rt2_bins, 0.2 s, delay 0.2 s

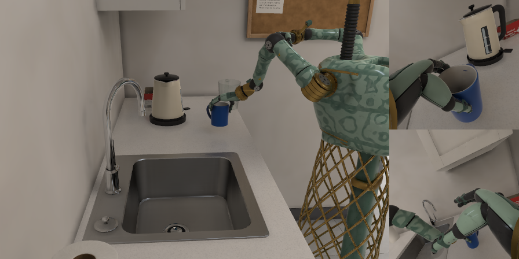R 374 -77 1306, -35 90 -26, 90 40 18, 81, tips 13 -10 103, 18 89 104, 3 90 105. L 514 135 1028, 44 -17 -88, -66 -73 -19, 74, tips 12 -3 105, 18 -93 100, 3 -86 105. Camera -435 1396 1566, 61 -70 -37, -75 -66 0

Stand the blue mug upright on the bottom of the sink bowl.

0 127 128 128 128 128 128 0 128 128 128 128 128 128 128 128 128 120 152 128 127 127 138 45 129 123 129 129 132 131 128 132 129
